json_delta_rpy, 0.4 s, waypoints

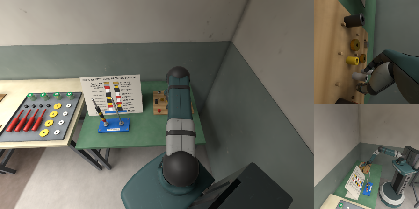R 571 -430 764, 2 -64 -76, 100 4 0, 22, tips 15 21 125, 16 73 126, 6 44 74. Base. Head -36 52. Camera 1 129 1645, 50 -36 -78, -58 -81 0

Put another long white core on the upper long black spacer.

{"arm": {"position": {"x": -0.1, "y": 0.0, "z": -0.1}, "grip": 0.08, "thumb": {"thumb_x": 0.1, "thumb_y": 9.6, "thumb_z": 0.0}, "index": {"index_x": -0.7, "index_y": -11.7, "index_z": 0.1}, "middle": {"middle_x": 0.0, "middle_y": 0.2, "middle_z": -0.5}}, "base": {"forward": 0.1, "left": 0.0, "turn_left": 0.0}}
